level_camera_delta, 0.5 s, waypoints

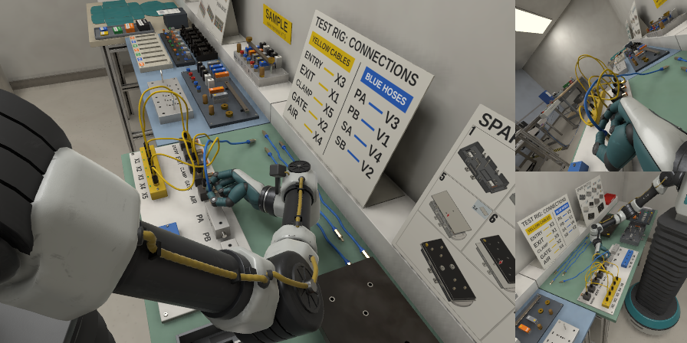R -118 555 588, -96 24 -16, -18 -4 98, 0, tips 18 36 106, 20 53 108, 7 44 66, -10 40 58, -21 40 53. Base. Camera 1480, 0 64 77, 100 0 0

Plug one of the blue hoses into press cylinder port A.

R506507495504500501500t502519489i503483488m500501497r500502497l500502498 B500500500
